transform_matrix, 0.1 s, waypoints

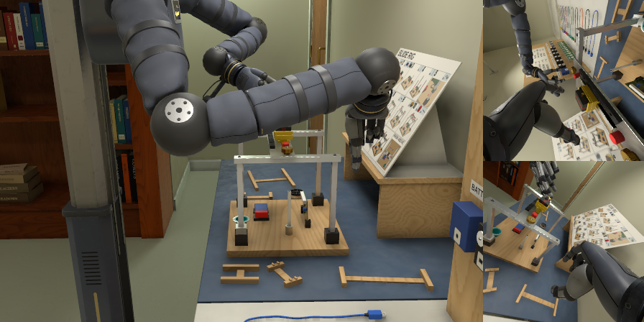R 480 -246 1089, 3 13 -99, 17 98 14, 38, tips 15 10 124, 15 82 125, 6 43 74, -10 40 66, -22 39 60. L 368 4 1135, 88 -3 -48, 3 100 -1, 96, tips 15 9 124, 23 -103 125, 6 -102 125, -10 -40 66, -22 -39 59. Base. Camera 251 -1112 1362, 1 95 -30, 100 -2 -2
right matrix: -0.985 0.168 0.028 0.480 0.171 0.976 0.134 -0.246 -0.005 0.136 -0.991 1.089; gripper: 0.038; thumb: 0.015 0.010 0.124; index: 0.015 0.082 0.125; middle: 0.006 0.043 0.074; ring: -0.010 0.040 0.066; little: -0.022 0.039 0.060
left matrix: -0.477 0.027 0.879 0.368 0.007 1.000 -0.027 0.004 -0.879 -0.007 -0.477 1.135; gripper: 0.096; thumb: 0.015 0.009 0.124; index: 0.023 -0.103 0.125; middle: 0.006 -0.102 0.125; ring: -0.010 -0.040 0.066; little: -0.022 -0.039 0.059
base: 0.000 0.000 0.000

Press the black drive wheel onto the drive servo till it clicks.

right matrix: -0.984 0.176 0.030 0.480 0.179 0.975 0.134 -0.246 -0.006 0.137 -0.991 1.089; gripper: 0.037; index: 0.015 0.083 0.125; middle: 0.006 0.044 0.073; little: -0.021 0.039 0.060
left matrix: -0.571 0.017 0.820 0.385 0.005 1.000 -0.018 0.026 -0.821 -0.006 -0.571 1.142; gripper: 0.084; thumb: 0.015 0.004 0.124; index: 0.023 -0.094 0.125; middle: 0.006 -0.094 0.125; little: -0.022 -0.040 0.059
